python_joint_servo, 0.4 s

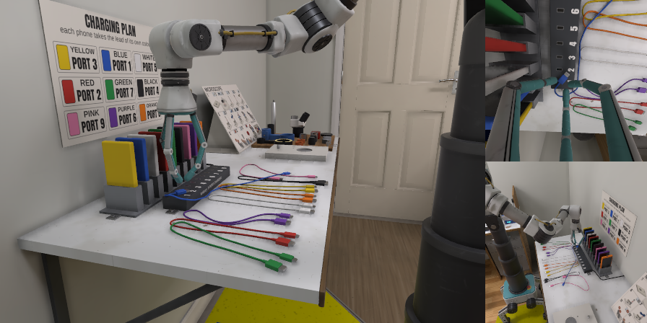R joints 48 22 -74 87 51 -86 -93, 561 -56 74, 0 0 -100, -89 46 0, 21, tips 0 -28 199, 9 5 199, -9 5 200. Torso joints 521. Base. Camera 214 562 286, 30 -92 -25, -95 -30 -2
arm.servo_j([0.837, 0.391, -1.288, 1.516, 0.896, -1.495, -1.616])
arm.gripper.move(0.021)
arm.move_thumb(0.000, -0.028, 0.199)
arm.move_index(0.009, 0.005, 0.199)
arm.move_middle(-0.009, 0.005, 0.200)
torso.move(0.521)
base.move(0.000, 0.000, 0.000)

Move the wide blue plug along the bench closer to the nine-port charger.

arm.servo_j([0.802, 0.362, -1.273, 1.458, 0.861, -1.472, -1.486])
arm.move_index(0.010, 0.005, 0.199)
arm.move_middle(-0.009, 0.006, 0.200)
